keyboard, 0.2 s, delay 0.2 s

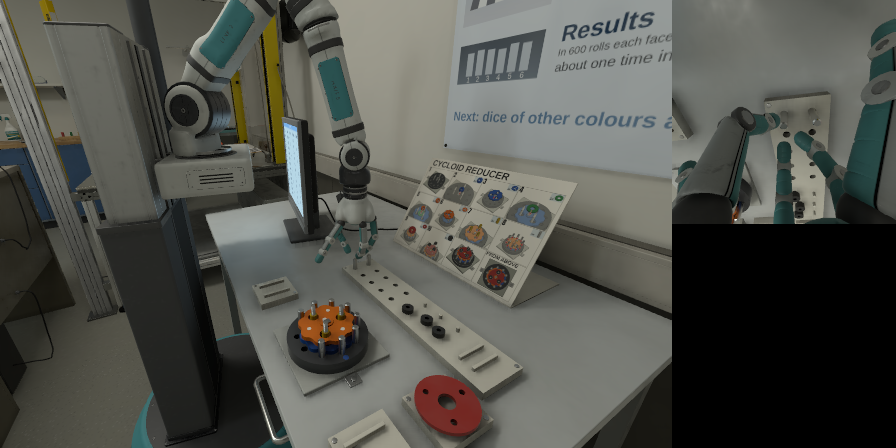R 41 363 727, 0 100 0, 84 0 -54, 26, tips 0 -21 147, 113 -37 129, 12 17 147, -12 17 147, -113 -37 129. Base. Camera 436, -1 37 93, 100 3 0

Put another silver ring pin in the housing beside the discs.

> f6 x1
